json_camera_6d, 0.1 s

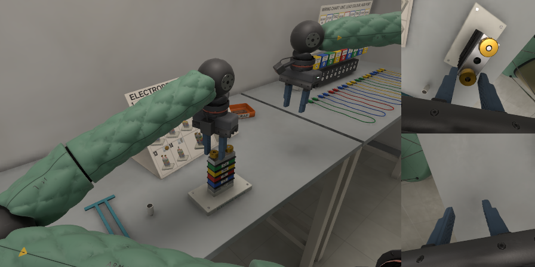R 300 -89 816, 2 86 51, -61 -39 69, 46. L 38 51 693, 2 86 50, 83 27 -49, 34. Camera 561, -2 -86 -51
{"right": {"position": [0.300, -0.089, 0.816], "rotation": [-0.793, 0.319, -0.520, -0.609, -0.392, 0.689], "gripper": 0.046}, "left": {"position": [0.038, 0.051, 0.693], "rotation": [0.560, -0.426, 0.711, 0.829, 0.269, -0.491], "gripper": 0.034}}

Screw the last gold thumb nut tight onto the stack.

{"right": {"position": [0.301, -0.089, 0.816], "rotation": [-0.793, 0.319, -0.520, -0.609, -0.392, 0.689], "gripper": 0.046}, "left": {"position": [0.038, 0.052, 0.693], "rotation": [0.538, -0.433, 0.723, 0.843, 0.257, -0.473], "gripper": 0.034}}
